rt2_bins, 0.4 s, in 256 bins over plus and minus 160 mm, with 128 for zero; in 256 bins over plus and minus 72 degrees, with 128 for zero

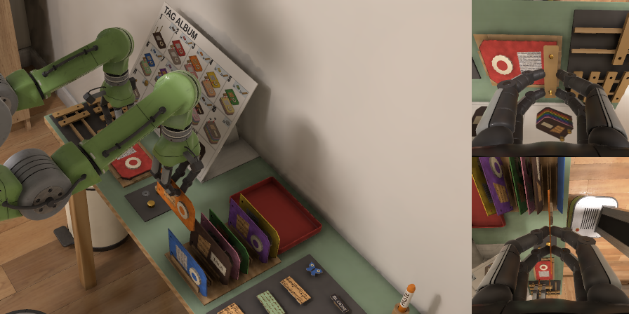R 469 -144 196, 0 0 -100, -100 -7 0, 0, tips 18 -6 146, 18 6 146, -18 6 146, -18 -6 146. L 503 223 63, 0 0 -100, -6 100 0, 15, tips 18 15 146, 18 -15 146, -18 -15 146, -18 16 146. Base. Camera -11 -1001 1239, 43 58 -70, 84 -53 8

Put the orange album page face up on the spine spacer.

0 128 128 128 128 128 128 255 128 128 128 128 128 128 128 128 128 128 128 128 128 128 124 128 128 128 254 128 128 128 128 128 128 128 128 128 128 128 128 128 128 128
